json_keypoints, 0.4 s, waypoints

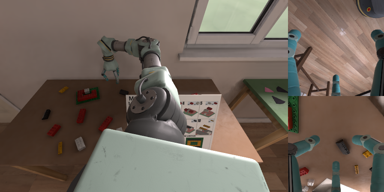R 384 -670 875, 0 0 -100, -94 -34 0, 74, tips 0 -45 147, 39 22 146, -39 22 147. L 51 606 1086, 0 0 -100, 0 -100 0, 142, tips 0 82 147, 71 -41 147, -71 -41 147. Base. Head -78 47. Camera 42 -79 1401, 14 -66 -73, -98 -21 0
{"right": {"points": [384.1, -669.6, 994.7, 428.4, -653.8, 874.7, 340.1, -685.8, 874.7], "thumb": [0.0, -45.1, 146.8], "index": [39.1, 22.1, 146.2], "middle": [-38.8, 22.4, 146.6]}, "left": {"points": [51.3, 606.2, 1205.9, 50.6, 525.2, 1085.8, 51.0, 687.3, 1085.9], "thumb": [0.0, 82.0, 146.6], "index": [71.1, -41.0, 146.5], "middle": [-71.1, -41.0, 146.5]}, "base": [0.0, 0.0, 0.000], "head": [-1.357, 0.824]}

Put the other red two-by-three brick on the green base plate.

{"right": {"points": [248.9, -684.2, 1031.4, 291.7, -667.0, 911.4, 206.3, -702.0, 911.4], "thumb": [0.0, -44.1, 146.8], "index": [38.1, 22.1, 146.2], "middle": [-38.3, 22.3, 146.6]}, "left": {"points": [49.6, 606.2, 1205.9, 49.2, 525.2, 1085.8, 49.5, 687.3, 1085.9]}, "base": [-0.1, 0.0, 0.000]}
